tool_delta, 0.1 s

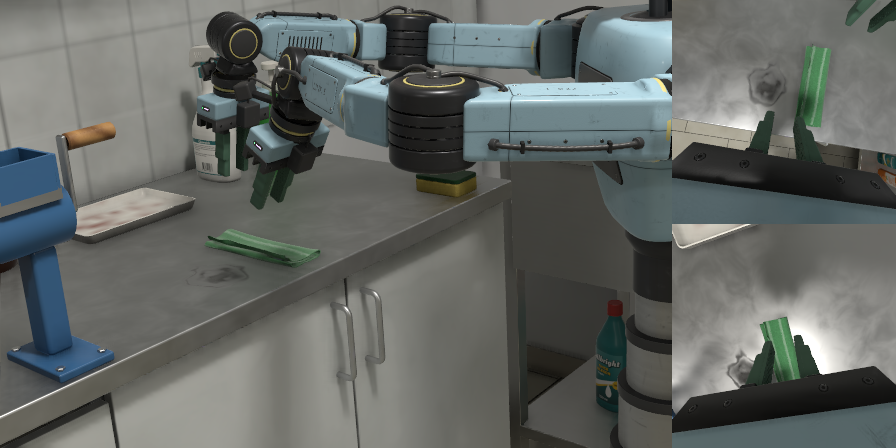R -199 400 1569, -13 98 12, 69 0 72, 28. L -129 400 1378, -37 86 35, 69 0 73, 28. Camera 527, -3 31 95, 100 8 0

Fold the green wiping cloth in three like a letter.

done
